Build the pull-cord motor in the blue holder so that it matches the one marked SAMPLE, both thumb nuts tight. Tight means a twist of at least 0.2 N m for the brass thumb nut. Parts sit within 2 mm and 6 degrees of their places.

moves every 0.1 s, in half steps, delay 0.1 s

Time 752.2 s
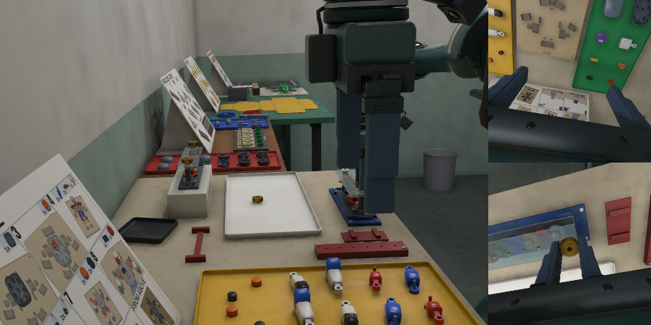C515 R562583518500600501501501400023e606522580 L524529354500600500499500400110e595473327

hold
R500502500
R500502500
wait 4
R500504500
hold
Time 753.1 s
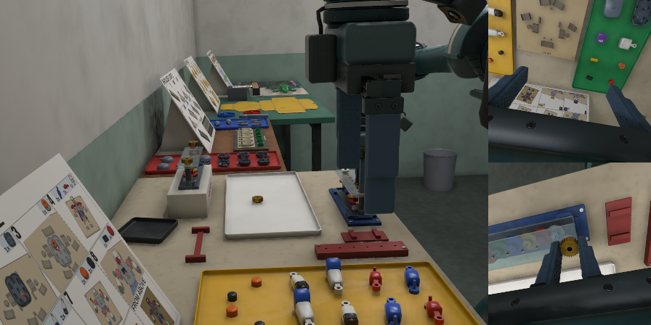C515 R561583517500600501501501400023e605522579 L524529354500600500499500400110e595473327

hold
R502502501500522500500
R502504501500560500500
R502504501500586500500
R500504500500594500500
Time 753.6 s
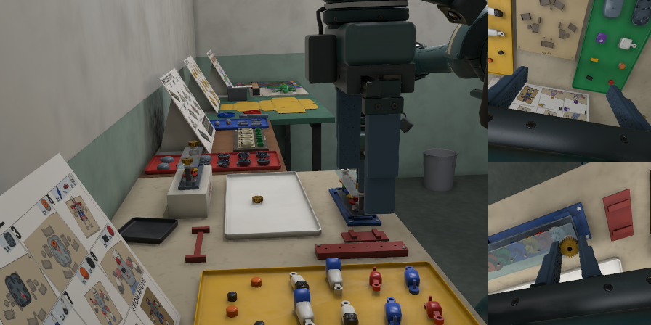C515 R561584518500600501481501402023e606522579 L524529354500600500499500400110e595473327

R500502500498596499500
R502502501498596499500
R502504501500596500500
R500504500500596500500
R499504502500588500500
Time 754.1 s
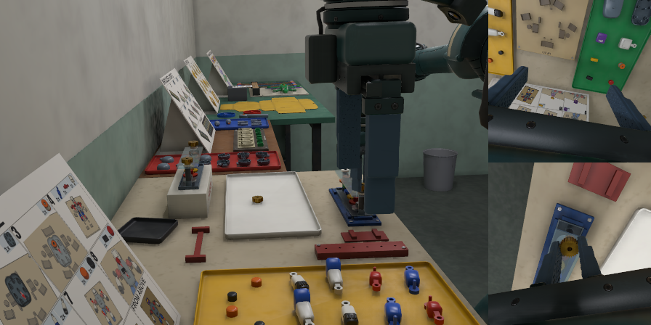C515 R561584518500600500412500452023e606523579 L524529354500600500499500400110e595473327

R500502500500554500500
hold
hold
hold
R499504502500524500500
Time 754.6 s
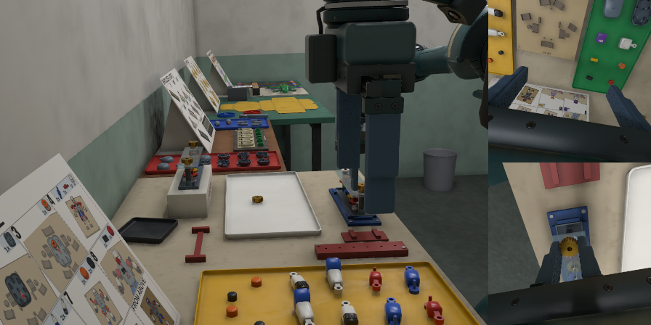C515 R562584519500600500400500491023e606523579 L524529354500600500499500400110e595473327

R499504502500562500500
R500502500500586500500
R500502500500594500500
R500504500500594500500
R500504500500594500500
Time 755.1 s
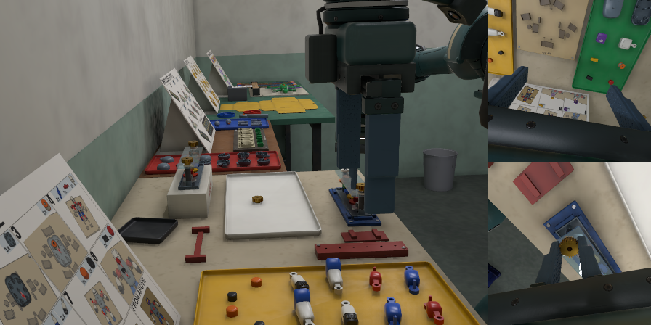C515 R562584519500600499411500545023e606524579 L524529354500600500499500400110e595473327

R499502502498594499500
R499502502498594499500
R500504500500594500500
R500504500500594500500
R499502502500594500500
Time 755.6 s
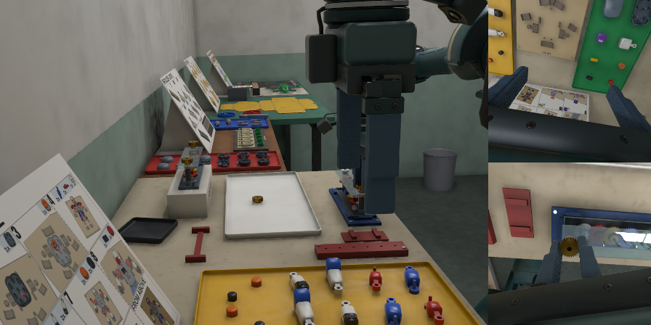C515 R563584519499600499477501597023e606524579 L524529354500600500499500400110e595473327

R499502502500594500500
R499504502500594500500
R499504502500594500500
R499502502500594500500
R499502502500594500500
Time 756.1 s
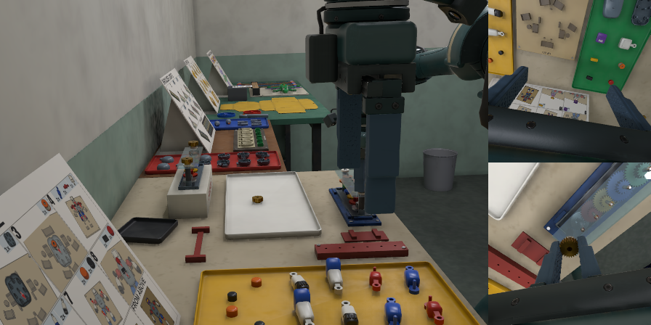C515 R563584518499600500560501580023e606525579 L524529354500600500499500400110e595473327

R499504502500594500500
R499504502500594500500
R499502502500592500500
R499502502500566500500
R499502502500530500500
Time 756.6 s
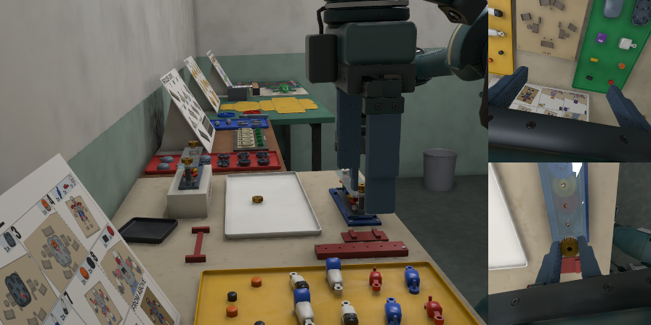C515 R563584517499600501600501505023e606526579 L524529354500600500499500400110e595473327

hold
hold
hold
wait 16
R500500500500500500515
R500500500500500500513
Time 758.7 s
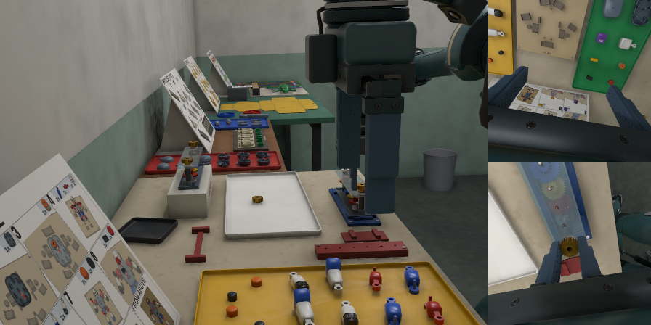C515 R563584517499600501600501492023e606526579 L524529354500600500499500400110e595473327

hold
hold
hold
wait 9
R500500500500492500500
R500500500500470500500
